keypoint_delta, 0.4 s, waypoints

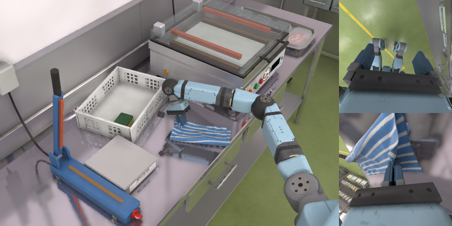R 68 1185 1281, 31 91 -29, -79 42 44, 3. L -30 1041 435, 0 100 0, -15 0 99, 94. Camera 2071, 1 66 75, 100 -1 0

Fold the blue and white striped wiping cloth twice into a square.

R496515512502496496510494492 L500500500
